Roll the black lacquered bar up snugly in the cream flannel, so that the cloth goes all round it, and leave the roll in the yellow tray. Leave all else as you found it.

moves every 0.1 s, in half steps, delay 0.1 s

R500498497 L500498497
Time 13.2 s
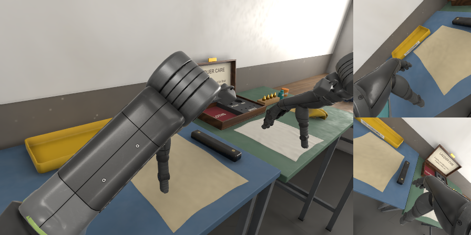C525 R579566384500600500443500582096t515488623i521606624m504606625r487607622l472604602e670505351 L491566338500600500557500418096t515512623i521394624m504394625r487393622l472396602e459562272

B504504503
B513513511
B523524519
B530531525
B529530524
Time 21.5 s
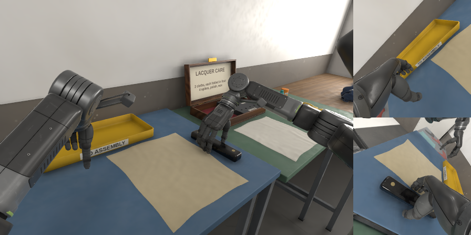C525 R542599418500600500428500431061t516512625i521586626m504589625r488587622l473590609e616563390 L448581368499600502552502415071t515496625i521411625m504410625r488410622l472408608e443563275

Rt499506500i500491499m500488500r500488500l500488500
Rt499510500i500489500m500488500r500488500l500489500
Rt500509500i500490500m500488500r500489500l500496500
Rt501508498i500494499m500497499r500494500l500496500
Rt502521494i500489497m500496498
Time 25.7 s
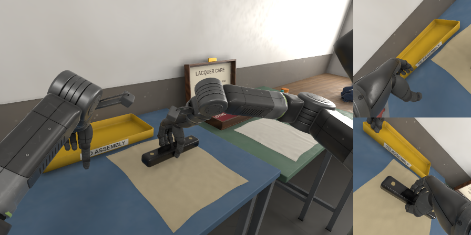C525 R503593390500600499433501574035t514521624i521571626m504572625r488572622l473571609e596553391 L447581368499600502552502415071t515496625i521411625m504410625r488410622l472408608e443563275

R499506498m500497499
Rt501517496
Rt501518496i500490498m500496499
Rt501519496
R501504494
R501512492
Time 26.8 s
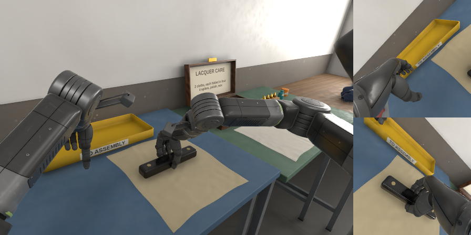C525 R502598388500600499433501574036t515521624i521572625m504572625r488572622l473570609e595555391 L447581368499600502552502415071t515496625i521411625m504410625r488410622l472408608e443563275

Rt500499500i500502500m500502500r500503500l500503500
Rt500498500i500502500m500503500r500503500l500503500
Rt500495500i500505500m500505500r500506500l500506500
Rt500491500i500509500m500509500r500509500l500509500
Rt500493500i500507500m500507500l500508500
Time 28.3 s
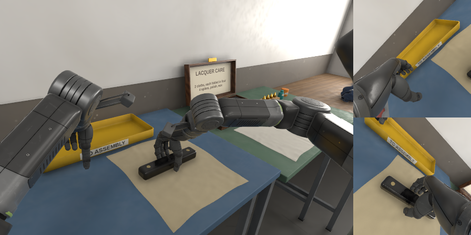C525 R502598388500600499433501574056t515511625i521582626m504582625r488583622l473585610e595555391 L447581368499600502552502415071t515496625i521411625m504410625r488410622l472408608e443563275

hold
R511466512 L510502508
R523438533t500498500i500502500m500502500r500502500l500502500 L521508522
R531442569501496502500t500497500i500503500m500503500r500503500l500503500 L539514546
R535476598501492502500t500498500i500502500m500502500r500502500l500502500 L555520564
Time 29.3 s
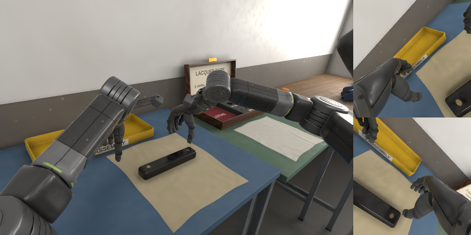C525 R511591421499600499427500568067t515506625i521588626m504588625r487589622l473590609e605555391 L465590389499600501552501415071t515496625i521411625m504410625r488410622l472408608e457565295

R494502519l500501500 L511508509
hold
hold
hold
hold
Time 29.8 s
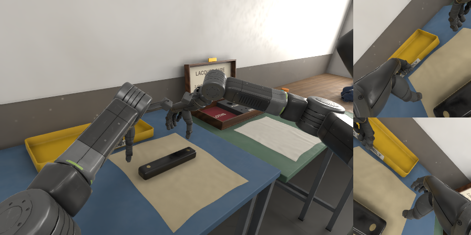C525 R510592426499600501426499568069t515505625i521589626m504589625r487590622l473592608e604554391 L468592392499600502552502415071t515496625i521411625m504410625r488410622l472408608e458565296

hold
R498498497
R497498495 L500496497
hold
hold
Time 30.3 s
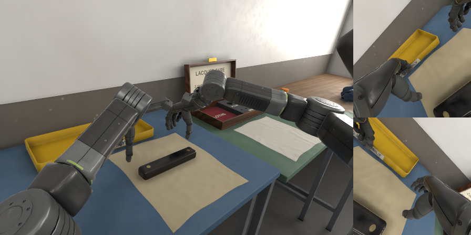C525 R509592426499600501426499568069t515505625i521589626m504589625r487590622l473592608e604555391 L468592392499600502552502415071t515496625i521411625m504410625r488410622l472408608e458565296

hold
R499514498498500497500 L502514496496500498500
R497528500494500495500 L504530495492500496500
R497536500494500495500 L504536495
R500526500 L502528499
R502516496 L502516499
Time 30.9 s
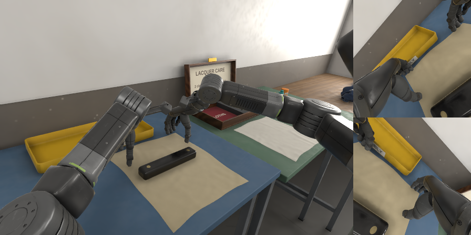C525 R509598426502600497426503567069t515505625i521589626m504589625r487590622l473592608e602557391 L468598392501600498552498415071t515496625i521411625m504410625r488410622l472408608e459568297

R502508496t500502500i500498500m500497500r500497500l500497501 L500508497t500498500i500503500m500503500r500503500l500503501
R504504495t500504500i500496500r500496500l500496501 Lt500496500i500504500m500504500r500504500l500504501
R504504495m500495501r500495500l500495501 L501502494499500498500i500506500m500505500r500505500l500504501
Rt500504500i500496500m500495501r500495500l500496500 Lt500496500i500506500m500505500r500505500l500505500
R502502496498500497500t500506500i500493500m500493501r500495500l500496500 L501502494t500494499i500505500m500507500r500505500l500504500
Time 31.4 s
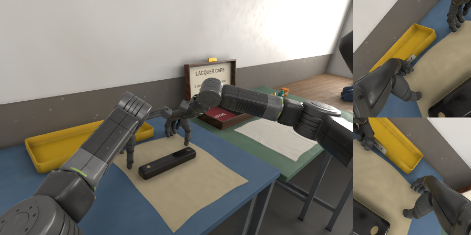C525 R510599426501600498426502567063t515508625i521586626m504586625r487585622l473587610e603558391 L469599391501600498552498415063t515493625i521415625m504414625r488414622l473413609e459568297

R504504495t500509500i500490500m500495500r500495500l500496500 L501502494t500491499i500505500m500505500r500505500l500504500
R505504494t500506500i500494500m500493500r500493500l500494500 L501502494496500498500t500489500i500507500m500507500r500507500l500506500
R505504494498500497500t500508500i500495500r500495500l500491500 L501502492t500491500i500505500m500510500r500505500l500509500
R504504495i500493500m500493500r500493500l499495500 Lt500495500i500507500m500506500r500507500l500506500
R504504495497500495500t500510500i500488500m500490500l499492500 L503502493t500492500i500511500m500509500l500508500
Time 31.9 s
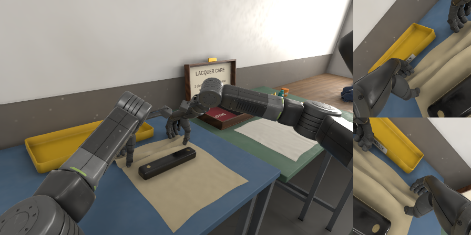C525 R510599425502600497426504567043t515519625i521578626m504576625r488576622l473576609e603557391 L469599391502600497552497414041t515480624i521422625m504426625r488424622l473424609e459568297

R504504495t501507499i499495500m500497500r500495500l500497500 L501502494496498498500t500498500m500504500r500505500l500504500
R504506495t502519495i499489498m500494499r500494500l500494500 L501502494t500493500i500512500m500509500r500508500l500509500
Rt503532488i499482495m500490497r500492500l500494500 L498504494t499497500i499505500m500504500r500505500l500504500
Rt504537483i499477493m501487496 L498504494i499505500m500504500r500505500l500505500
Rt503527487i499482494m501489497r500495500l500495500 Lt500497500m500503500r500505500l500503500
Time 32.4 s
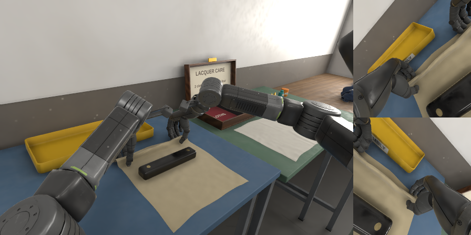C525 R510600424504600496426505567003t517545618i521560623m504564623r488567622l472569610e603557391 L470599390503600496552495415024t515474624i521435625m504434625r488432622l472432610e459568297

Rt502516492i499487495m500493498r500495500l500495500 Lt500496500
Rt502514494i500487496m500496500r500495500l500495500 Lt500499500m500499500l500502500
R502500499t501510496i500488496r500495500l500495500 Lt500494499i500505499m500501500r500506500l500505500
Rt501505499i500490498m500498501r500496500l500496500 Lt501487496i500509498m500503499l500505500
Rt502516492i499483494m500494499r500496500l500496500 Lt502477492i499513496m500507498
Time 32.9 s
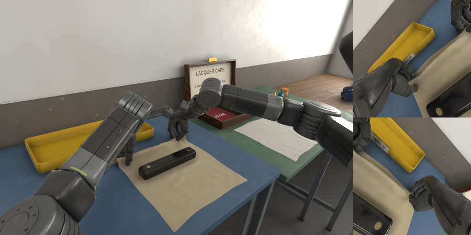C525 R511600424504600496426506567000t517550617i521560624m504557622r488560622l472561610e603557391 L470599390503600496552495415017t515469624i521438625m504436625r488439622l472437610e459568297

Rt502520489i499481493m500493498 Lt504468485i499518493m500510497r500503500l500503500
Rt503522487i499480491m500493497r500497500l500497500 Lt504471484i499517492m500510496
Ri498479491m500493497 Li499517492r500503500l500503500
R500504497t502522487i497478491m501493497r500498500l500498500 L499500498t504473485i499519492m500506498r500503500l500503500
Rm501494498r500498500 Lr500503500
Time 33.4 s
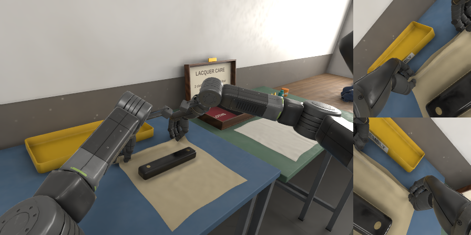C525 R510600424504600496426505567000t518551618i522560625m504554622r488555622l472557610e603557391 L470600390503600496552495415000t514455620i517443624m504446622r488444622l472442610e459568297

R503498498m501493498l500498500 L499496496t506473484i502521491r500503500l501503500
R505490497503502500500t502523486i498476490r500498500 L501488494503500500500t506472484i501523491m501507498r500503500l501503500
R510474493505502504500m500492497l500498500 L505472489507500503500t505472483i500523490
R514454485507500507500t502524485i498475489r500498500 L512454482509500506500i497523490m501507498r500502500l500502500
R515452482507500507500t501524485m500492496l500498500 L512454479509500506500t504471483i496523489m501508497r500502500l500502500e485482489
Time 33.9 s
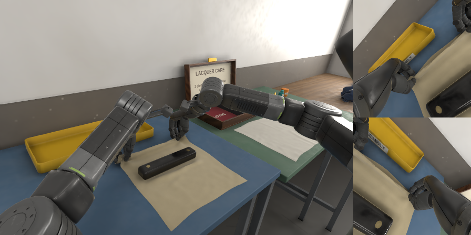C525 R511597424502600498426503568000t519552618i526559626m504551622r488553622l472555610e606556391 L470596389502600498552498415000t516454620i523444625m504447623r488448622l473446610e458568295

R509470489r500498500 L507474485
R502490496501500502500i497474489m501495498 Li497524489r500502500l500502500
Rl500499500e500494500 Lm500509496
Rt504523485 Lt504471482
Ri498473488m501494498r500499500l500499500 Lt505470482i497525488r500501500l500501499
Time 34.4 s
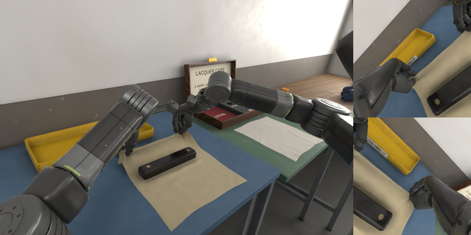C525 R513592422499600500426499567000t517553618i522560626m504549622r488551622l472553610e608555391 L472592388500600501552501415000t516454621i522444626m504447624r488451622l472448610e456566294

Li498526488m501509496
Rm501494497 Ll500501500
Rt504524485i498472488r500499500l500499500 Lt505469481r500501500
Li498527487m501510495l500501500
hold
Rt504525484i498471487m501493497
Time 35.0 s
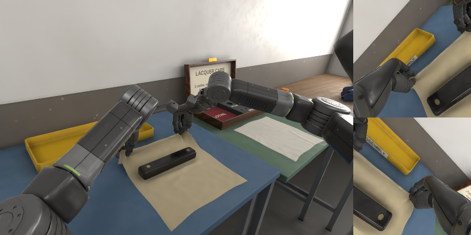C525 R513592422499600500426499567000t517553619i522560627m504550623r488549622l473551610e608554391 L472592388500600501552501415000t516454621i521444626m505448624r488452622l472450609e456566294

R502498496 L501496494
R518488477 L515488477
R541476451l500499500 L535476453
R556472431 L550472435
R560480426 L554478430
R554496430 L549496434
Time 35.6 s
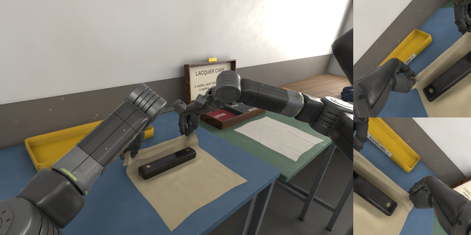C525 R521589413499600501426499568000t517553619i522561627m504550623r488549622l473550610e618554390 L479588379499600502552502415000t516454621i521444626m505448624r488452622l472450609e453566291

R545510442e546500489 L543512443e491512484
R531514461 L528516460
R513506481
L503502493
hold
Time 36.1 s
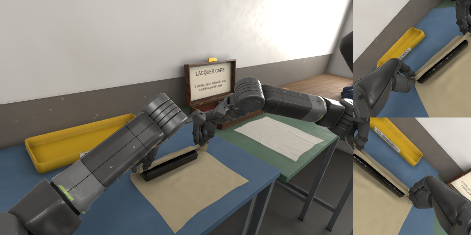C525 R528590403499600501426499568000t517553619i522561627m504550623r488549622l473550610e625554388 L486590369500600502552502415000t516454621i521444626m505448624r488452622l472450609e452568289

L500498497
Rt503522485i498473487m501494496l500501500 Lt504471482i498525488m499509495l500499500
Rt501508495i498483493m500501499r500507500l498507500 Lt502485492i499514494m499501498r499493500l498493501
Rt499485503i499499497m500512501r500514501l499515500 Lt500508501i499497498m499490501r499482502l499488501
Rt498473506i499506499m500515502r500517500l500518500 Lt499520503i500489499m500485501r500482500l500482500
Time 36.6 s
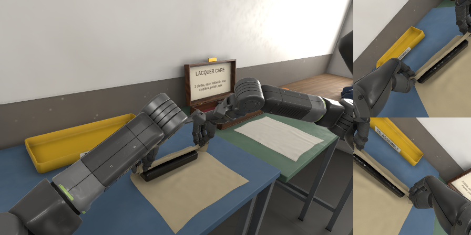C525 R528590403499600500426499568000t517553619i522561627m504551623r487552622l472554610e625554388 L486590369500600501552501415000t516454621i522443626m504447624r487449622l471447609e452568289

Rt498470506i499507499m500518503l501512500 Lt499523503i499488499m500485501r501487500
Rt498477504m500511502r500507499l501507499 Lm500492501r501494498l501493499
Rt499493501i500503500m500504501 Lt500506501i500497501l501497500
Rt500501500 Lt500500501m500501500
R508496487t500500499i500502500m500502500r500503500l500503500 L508498487t500502500i500497500m500497500r500495500l500494500
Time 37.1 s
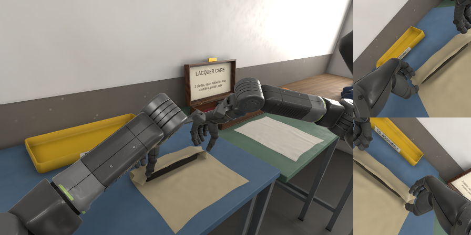C525 R529590403499600500426499568029t515524625i521568625m504568626r487568621l473570609e625554388 L486590369500600501552501415029t515475625i521432626m504432625r488432621l472431609e452568289

R527496462t500494499i500508500m500507499r500508500l500508500 L528494463t500507500i500493500m500493500r500492500l500491500
R547496438t500497500i500503500m500503500r500503500l500503500 L547494438t500502500i500497500m500497500r500497500l500496500
R561498423t500494500i500506500m500506500r500507500l500506500 L559496424t500506500i500494500m500494500r500495500l500494500e489482491
R562506422t500491500i500509500m500509500r500509500l500506500 L561502423t500509500i500491500m500491500r500491500l500491500e486456490
R555514432t500485500i500515500m500515500r500515500l500515500 L556512431t500515500i500485500m500485500r500485500l500485499e488446494
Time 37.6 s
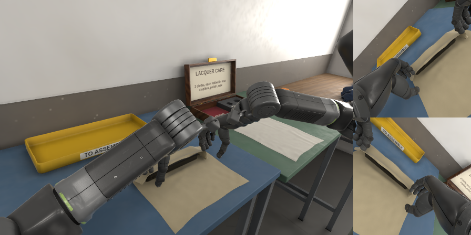C525 R538590391499600501426499568039t515520624i521574625m504574626r487575622l473577609e635554385 L496590358500600502552502415040t515480625i521426626m504426625r488425621l472423609e450565287

R541516447t500486500i500513500m500513500r500513500l500511500 L545516446t500514500i500487500m500487500r500487500e493458497
R521510471 L524512471t500509500e497478500
R506502488l500503499
Ll500499500
hold
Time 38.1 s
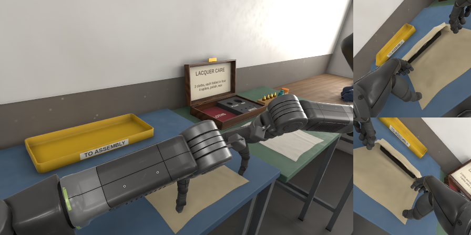C525 R545593382499600501426499568069t515504624i521589626m504589626r487589622l473590609e640555383 L503592349500600501552501415070t515496625i521411626m504411625r488411621l472409608e449560287

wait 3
R499496498
hold
R500496497
hold
hold
R505512497505500504500 L509514491505500504500
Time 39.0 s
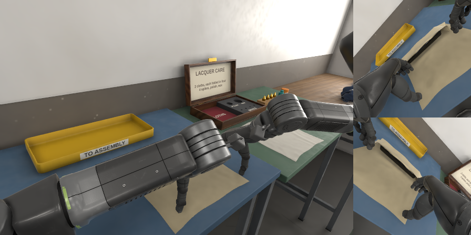C525 R545593382499600500426499568070t515504624i521589626m504589626r487590622l473592608e640555383 L503592349500600501552501415070t515496625i521411626m504411625r488411621l472409608e449560287

R509526496507500507500 L516528488509500506500
R510532493 L515534490
R503524493 L507526495
R499516496 L500518497
R498510497t500503500i500498500m500497500r500497500l500496501 L498510497t500498500i500501500m500503500r500503500l500504501
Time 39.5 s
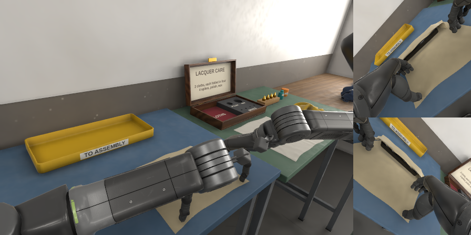C525 R546599382496600503426495567070t515504624i521589626m504589626r487590622l473592608e643557381 L506599348497600505552506415070t515496625i521411626m504411625r488411621l472409608e450564287

R499504498t500505500i500499500m500499500r500494500l500494501 L496504498t500496500i500503500m500504500
R497502500t501515500i500494500m500496499 L497504500501500502500t500493500m500505500r500505500l500506500
R497502502501500502500t502529497i500487499m500493499r500496500l500497500 L497504502t500495500i500504500m500505500r500505500l500505500
R495502503t503533495i500483499m500491499r500497500l500498500 L494504502t500493500i500506500m500505500r500505500l500504500
Rt503537489i500478496m500486498r500493500l500494500 L494504502t500489500i500510500m500505500r500505500l500505500
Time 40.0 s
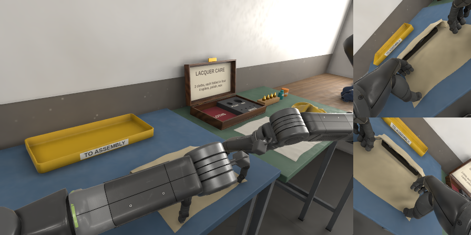C525 R546600382496600504426494567035t516528622i521576625m504581625r487583622l473585609e643557381 L505599348497600505552506415062t515494624i521416626m504418625r488417621l472416609e450564287

R497500502501500502500i500482496m500485498r500489500l500489500 L496506501504500502500t500488500i500511500m500507500r500507500l500505500
R498498501504500502500t501512496i500488497m500487498r500487500l500487500 L496506501t500488500i500505500r500505500
R498496501t498477509i500506503m500501502r500498500l500499500 L496506501504500502500t501489500i500506500m500507500r500507500l500506500
R496498501502500503500t497477509i500505503m500500502r500497500l500498500 L496506501502500503500t501489500i500506500m500505500
Rt499491505i500503502m500502502r500494500l500494500 L496506501502500503500t501489500i500509500m500507500r500507500l500507500
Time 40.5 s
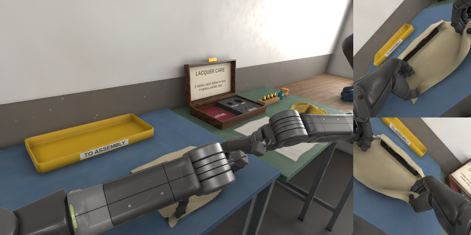C525 R545600383494600505426492567019t516534622i521566625m504570625r487573622l473576609e643558381 L504599349496600507552508415039t515481624i521428626m504427625r488426621l472425609e450564287

R498500501t502519493i500490497m500494498 Lt500489500m500507500r500510500l500510500
Rt504535484i499481494m501490497r500494500l500493500 L497508500t500491500i500507500r500505500l500505500
Rt503525488i499486495m501492497r500496500l500496500 L498508497503500500500t500497500i500507500m500505500r500505500l501505500
Rt503522488i499485495m500492498r500497500l500497500 Lt501497500i500507500m500505500r500505500l501506500
Ri499483494m500494499r500497500l500497500 L498508497501500502500t501497500i500507499m500505500
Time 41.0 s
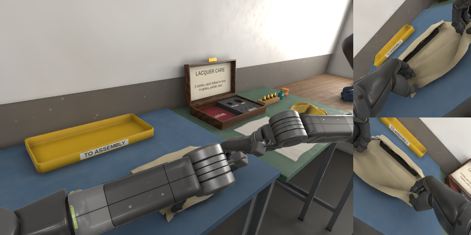C525 R545600384494600505426492567000t516551617i521561624m505561622r487564622l473566609e643558381 L504599349496600508552509415020t515471624i521438626m504435625r488434621l472433609e450564286

Rt504519489r500497500l500497500 Li500507499m500506499r500505500l500505500
Rt504520488i500480492m500494498r500497500l500497500 Lt500496500i500506500m500506500r500505500l500505500
Rm500493498r500496500l500497500 Lt500496500i500505500m500505500r500505500l500505500
R497492500t504520488i499479492 L496502498t500496500i500505500m500505500r500505500l500505500
R496484501498500497500t503520488l500498500 L494490499496500498500t500496500i500506499m500505500r500505500l500506500
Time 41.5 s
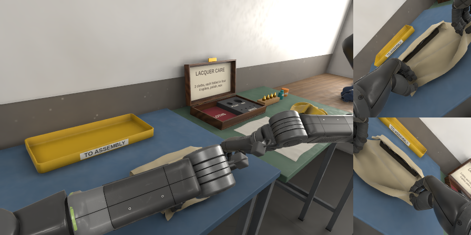C525 R545600383494600505426492567000t517553617i523561624m504559623r487559622l473561609e643558381 L504599349496600508552509415007t515466624i521447626m504443625r488442622l473442609e450564286

R492470506495500493500t503521487i498478491m501493497r500498500l500498500 L490474507492500496500t500496500i500505499m500505500r500505500l500506500
R488456514493500490500m501492497 L484456516491500494500t500496500i500504499m500505500r500505500l500506500
R488456514494500492500t505522487i500477491l499498500e473478514 L486456515492500496500t500495500m500505500r500505500l500505500e501468504
R492474506r500499500 L493474507495500496500t500494500m500505500r500505500
R497492500499500498500m500491496r500499500l500498500 Lt500494500r500504500
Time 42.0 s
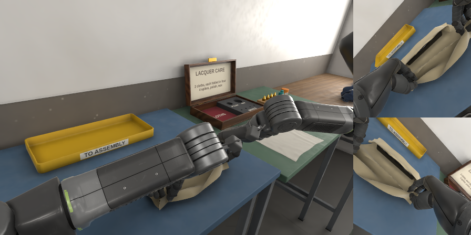C525 R543592386499600501426499567000t517555617i528559625m504559624r487557622l473559609e638554384 L502592352499600502552502415000t515463625i522450626m504450626r488450622l472450610e450559287

R500498497t504520487m500490496r500498500l500498500 Lt500492500
Rt504520487 Lt501494499
Rm501489496r500498500 Lt502479492i498512495m501506497
Rt505519487m502488495l500499500 Lt505462482i497521490m502511494
Ri493485493 Lt507452473i496526486m502514492
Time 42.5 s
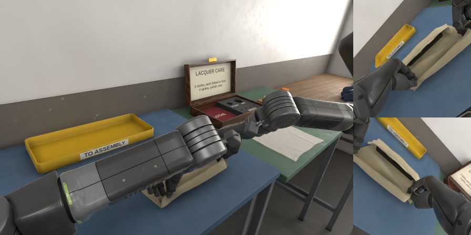C525 R543592386499600501426499567000t515558616i527553623m503560625r487554622l472557609e638554384 L502592352500600501552501415000t514461626i522450626m504452626r488453622l472451610e450559287

hold
hold
Ri494483492
hold
hold
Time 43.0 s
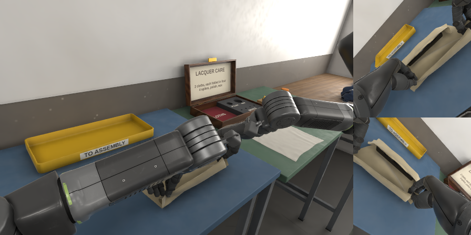C525 R543592386499600501426499567000t514558616i527551623m504561626r487554622l472556609e638554384 L502592352500600501552501415000t514458625i522449626m503452626r488453622l472451610e450559287

Rt505519488i492489495m501486494r500499500l500499500
hold
Ri494487494
Rt509518488i498483491
Rt510518488i498482491m501483492
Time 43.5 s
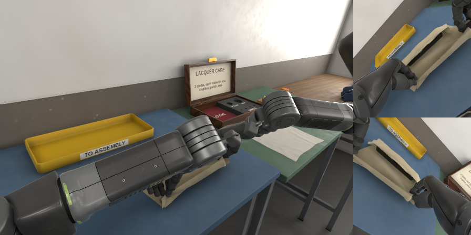C525 R543592386499600501426499567000t510560616i524551623m504564628r487553622l473555609e638554384 L502592352500600501552501415000t514458625i522449626m503452626r488453622l472451610e450559287

Ri496487493r500499500
Rm501482492
hold
Ri501484492
hold
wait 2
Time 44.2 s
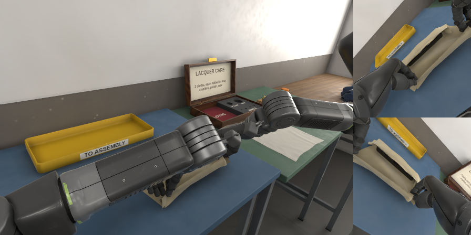C525 R543592386499600501426499567000t507560615i520551623m503564628r487552622l473555609e638554384 L502592352500600501552501415000t514458625i522449626m503452626r488453622l472451610e450559287

hold
R480474524 L477474523
R458454552 L457452550
R440448571 L436448569
R436464577 L430466574
R434480580e438490519 L428482578e506488508
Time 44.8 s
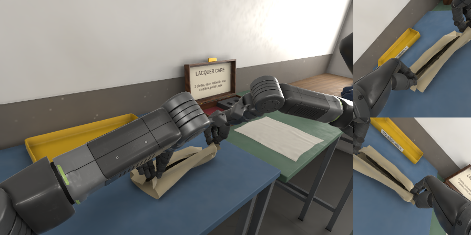C525 R533585398500600500426500567000t507560615i520551623m503564628r487552622l473555609e628552388 L492584365500600501552501414000t514458625i522449626m503452626r488453622l472451610e450556288

R438498578 L433500574e508496511
R447522564 L443526562e508512511
R459540549 L453546548e507526507
R468550535 L465554534e506528505
R477544526 L474544526
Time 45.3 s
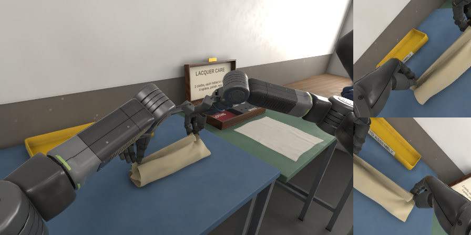C525 R520591413500600500426500567000t507560615i520551623m503564628r487552622l473555609e617553390 L479591380500600501552501414000t514458625i522449626m503452626r488453622l472451610e452558290

R488530514 L485528513
R496510505
hold
hold
hold
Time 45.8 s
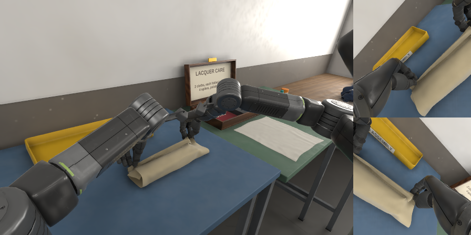C525 R519595415499600501426499567000t507560615i520551623m503564628r487552622l473555609e615555391 L478595382500600501552501414000t514458625i522449626m503452626r488453622l472451610e453560291

hold
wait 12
Rt511511494i500489495m502485493r500502500l500502500 Lt506462480i497521490m502509494r499497500l500497500
Rt509491504i501502500m501493495r500509500l500507500 Lt503486492i499504497m501495498r500492500l499490501
Rt508471509i501514502m501501497r500510500l500508500 Lt501509499i499493499m500484499r499482501l499482501
Rt508466510i500517503m501503498r501508499l500511500 Lt501516499i499484500r500485500l500482500
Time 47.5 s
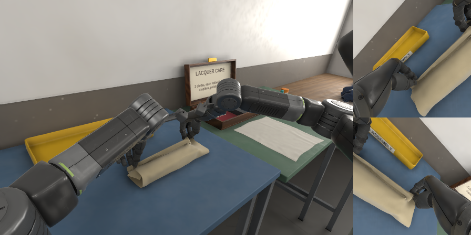C525 R519595415500600501426499567000t510548619i521556623m504564625r487561622l473562609e615555391 L477595382500600501552501415001t514460624i521445625m505442625r487441622l471439611e453560291

Rt509464508i500519503m501504498r500509500 Lt501519500i499482499m498484500r501491499l501489499
Rt504481503i500509501m500503500l500507500 Lt500513500i500488500m499493500r501494499l501495499
Rt500496500i500502500 Lt500504500i500497500m500497500r500496500
Rr500502500 Lr500496500l500498500
R499478496t499498500i500504500m500506500r500507500l500507500 L503478498t500505500i500496500m500494500r500492500l500493500
